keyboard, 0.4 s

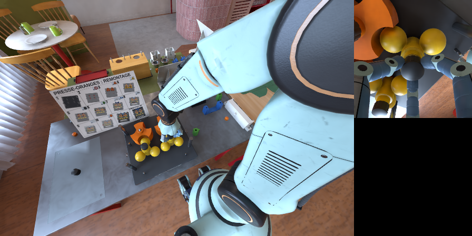R -33 548 244, 0 100 0, 42 0 -91, 27, tips 0 -22 146, 19 10 145, -19 10 145. Base. Camera 1489, 0 85 53, 100 0 0

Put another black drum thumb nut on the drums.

> f3 x15 thumb 0 -2 1 index 2 1 2 middle -2 1 2
